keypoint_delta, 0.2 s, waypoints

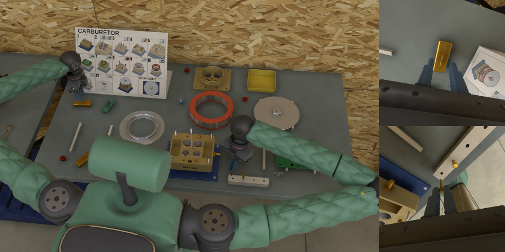R 128 1424 1005, -14 98 -15, 73 0 -68, 9. L -521 1454 1432, 0 100 0, 8 0 100, 30. Base. Camera 1512, -2 76 65, 100 2 0

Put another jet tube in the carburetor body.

R470453504506500493493500506 L500500500500500500500500500 B500500500
